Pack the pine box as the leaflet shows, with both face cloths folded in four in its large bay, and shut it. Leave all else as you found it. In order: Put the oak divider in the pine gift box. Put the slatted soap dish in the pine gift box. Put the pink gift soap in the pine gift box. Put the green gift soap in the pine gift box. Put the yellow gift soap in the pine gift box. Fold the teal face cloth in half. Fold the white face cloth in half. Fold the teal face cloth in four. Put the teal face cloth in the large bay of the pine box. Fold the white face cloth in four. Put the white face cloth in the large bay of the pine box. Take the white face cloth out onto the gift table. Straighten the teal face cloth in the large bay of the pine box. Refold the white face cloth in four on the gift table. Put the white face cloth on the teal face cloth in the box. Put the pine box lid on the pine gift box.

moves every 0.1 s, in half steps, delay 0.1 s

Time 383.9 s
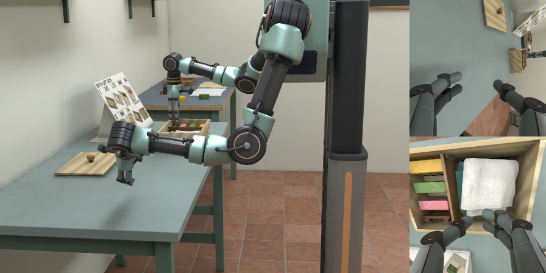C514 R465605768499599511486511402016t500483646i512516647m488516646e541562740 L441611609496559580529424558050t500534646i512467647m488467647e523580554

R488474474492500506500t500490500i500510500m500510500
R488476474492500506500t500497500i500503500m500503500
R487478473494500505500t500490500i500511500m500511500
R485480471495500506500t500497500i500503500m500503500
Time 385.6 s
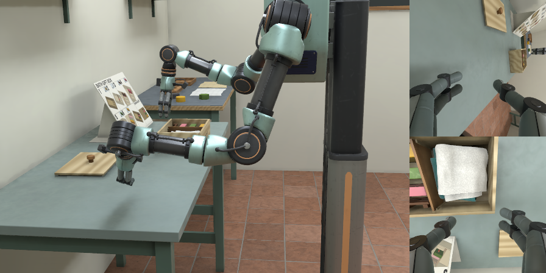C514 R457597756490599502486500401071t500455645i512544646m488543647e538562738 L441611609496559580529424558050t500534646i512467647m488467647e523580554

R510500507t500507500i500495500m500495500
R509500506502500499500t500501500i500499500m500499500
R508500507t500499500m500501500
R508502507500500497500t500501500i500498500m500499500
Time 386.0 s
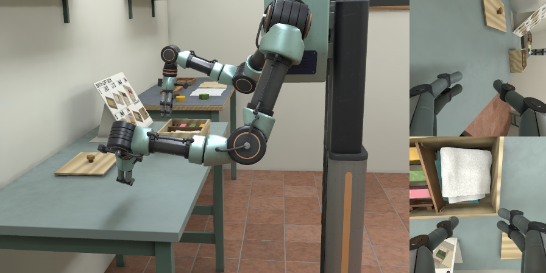C514 R459597758491600503486502401063t500460646i512540646m488540647e539562739 L441611609496559580529424558050t500534646i512467647m488467647e523580554

R509502508t500501500
R509502508502500499500
R510502507
R510502507502500499500
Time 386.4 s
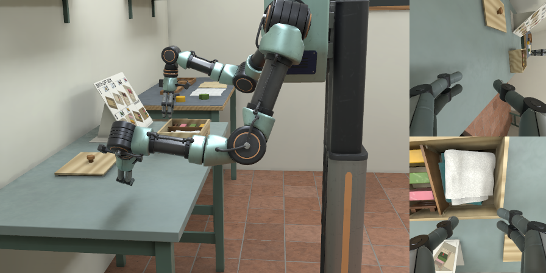C514 R460598760492600503486502401062t500460646i512539646m488539647e539562739 L441611609496559580529424558050t500534646i512467647m488467647e523580554

R509502508
R509504508502500499500t500502500i500498500m500498500
R508504507t500509499i500493500m500493500
R508502507502500499500t500503500i500498500m500498500
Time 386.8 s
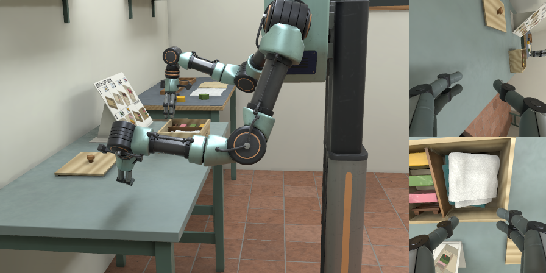C514 R462600762493600504486503401060t500461646i512538646m488538647e541561740 L441611609496559580529424558050t500534646i512467647m488467647e523580554

R508502507t500511498i500492499m500492499
R508502507502500499500t500498500i500501500m500501500
R508502507t500499500i500499500m500499500
R508504507502500499500t500497501
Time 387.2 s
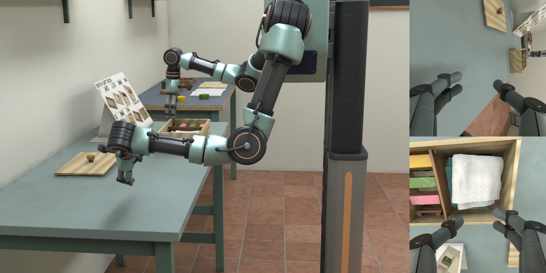C514 R463601764494600505486504401049t500467645i512533646m488533646e542561741 L441611609496559580529424558050t500534646i512467647m488467647e523580554

R509504506
R509504506
R509504506502500499500
R509504506t500502500i500498500m500498500
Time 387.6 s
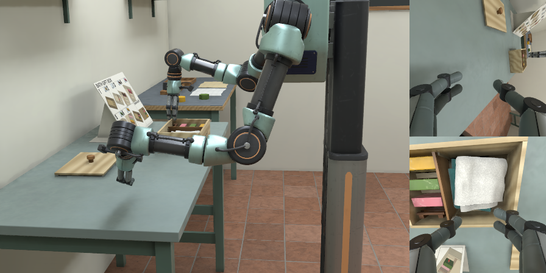C514 R464602765494600506486505401051t500465645i512533646m488534646e543561742 L441611609496559580529424558050t500534646i512467647m488467647e523580554

R508504504500502497500t500504500i500497500m500497500
R509504506t500502500i500498500m500498500
R508504504502500499500t500505499i500496500m500496500
R509504506t500499500i500500501m500499500
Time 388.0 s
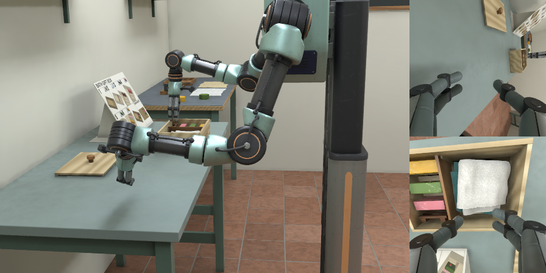C514 R466604767496600506485506401047t500468645i512531646m488532647e543561742 L441611609496559580529424558050t500534646i512467647m488467647e523580554

R508502504t500501500i500500501
R509502506502500499500t500502500i500499500m500498500
R509504506t500506499i500495499m500496499
R508506504t500502500i500497499m500498500
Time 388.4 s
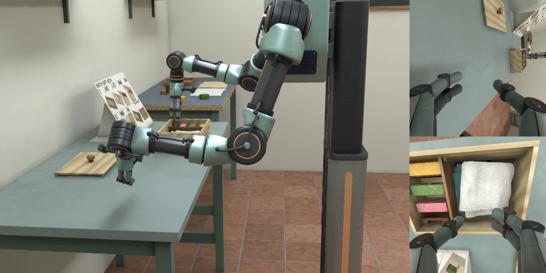C514 R467605768497600507486507401043t500470645i512530647m488530647e545561743 L441611609496559580529424558050t500534646i512467647m488467647e523580554

R508506504502500499500t500499500i500499500m500500501
R508506504t500497501m500501501
R508506504502500499500t500501500i500499500m500499500
R508504504t500505499i500496499m500496499
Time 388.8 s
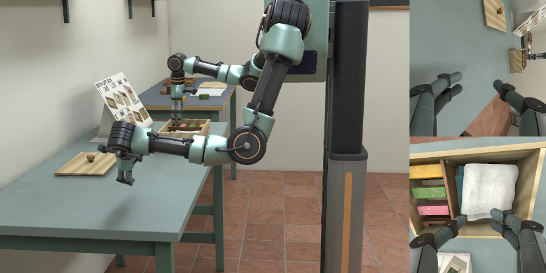C514 R469607769498600508486508401041t500470645i512528647m488529647e546561743 L441611609496559580529424558050t500534646i512467647m488467647e523580554

R508504504t500501500i500499500m500498499
R508506504502500499500m500499500
R510506503
R508506501
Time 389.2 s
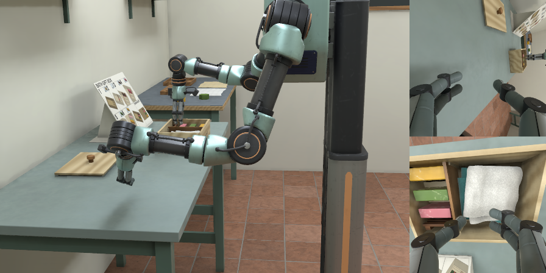C514 R470608771499600509486509401037t500472645i512527646m488527646e547561743 L441611609496559580529424558050t500534646i512467647m488467647e523580554

R507506502502500499500t500504499i500497499m500497499
R507506502t500502500i500498500m500498500
R507504502t500505499i500496499m500496499
R510504503t500499501i500501501m500501501
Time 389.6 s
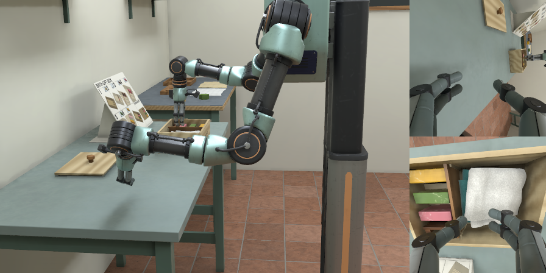C514 R471610771499600509486509401034t500474645i512525646m488525646e547561743 L441611609496559580529424558050t500534646i512467647m488467647e523580554

R510506503500500497500t500500501i500500501m500499501
R507506502t500501500i500499500m500499500
R504506502t500501500i500499500m500499500
R505508504i500499500
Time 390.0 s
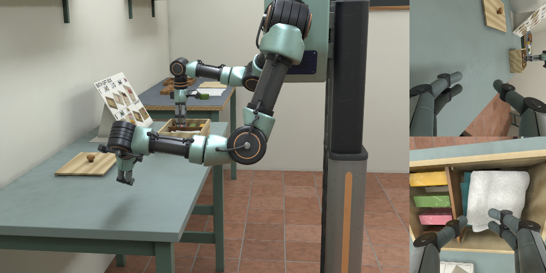C514 R473612772501600510486510401032t500475645i512524646m488524647e548562743 L441611609496559580529424558050t500534646i512467647m488467647e523580554

R507508502
R507508502502500499500
R505508504i500499500m500499500
R504508502
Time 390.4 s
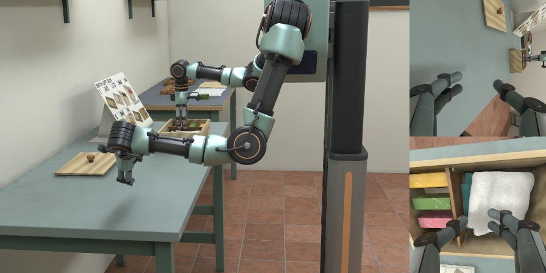C514 R473614773501599510486510401032t500475645i512524647m488524647e549562743 L441611609496559580529424558050t500534646i512467647m488467647e523580554

R503508500
R504510499
R504510499
R504510499
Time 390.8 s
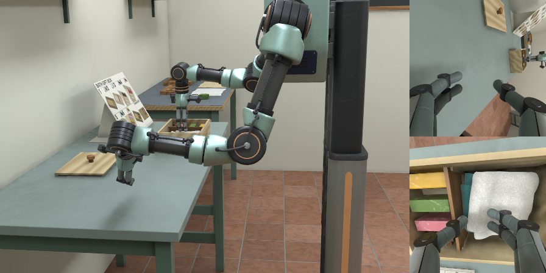C514 R474617774501599510486510401031t500475645i512523647m488523647e549562742 L441611609496559580529424558050t500534646i512467647m488467647e523580554

R503508500
R502508499
R502508499
R502508499
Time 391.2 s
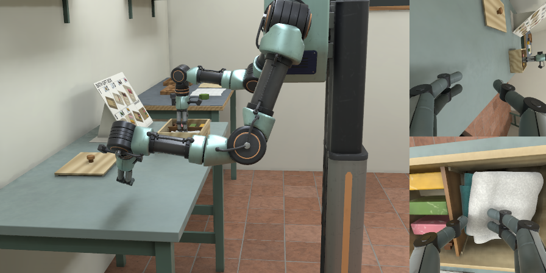C514 R474619774501599510486510402031t500475645i512523647m488523647e549563742 L441611609496559580529424558050t500534646i512467647m488467647e523580554

R502508499
R502508499
R502510499
R502508499
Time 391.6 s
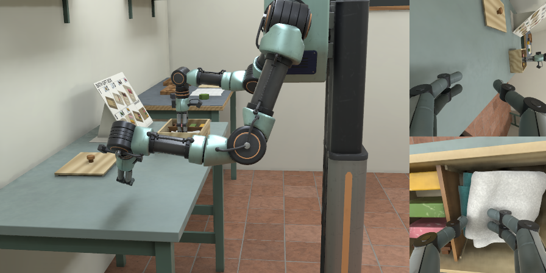C514 R474622774501599510486510402031t500475645i512523647m488523647e548564741 L441611609496559580529424558050t500534646i512467647m488467647e523580554

hold
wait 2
R503498500t500501500
R503498500498500501500
R504498499i500499500
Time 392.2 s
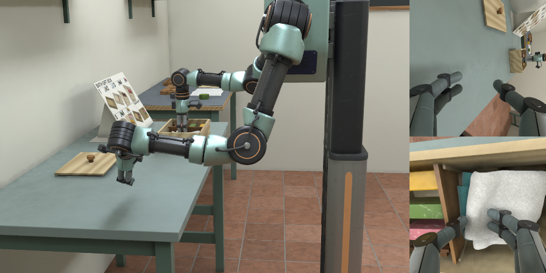C514 R474623774501599510486510402031t500475645i512523647m488523647e548564741 L441611609496559580529424558050t500534646i512467647m488467647e523580554

R504498499496500501500
Rt500502500m500498500
R500498500496500501500t500505499i500496499m500496499
R502500499493500500500t500509497i500493498m500492498
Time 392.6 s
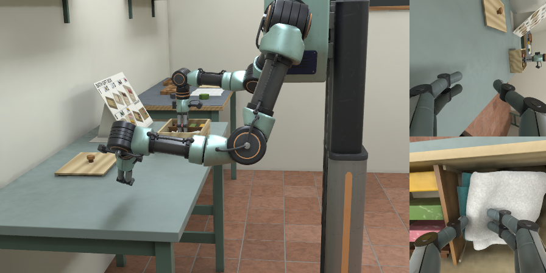C514 R474623774501600508486508401029t500477645i512523647m488523647e549563741 L441611609496559580529424558050t500534646i512467647m488467647e523580554

R504498499493500500500t500511496i500491497m500491497
R504498499496500501500t500510497i500492498m500492498
R503498498496500501500t500505499
R502498499496500501500i500497500
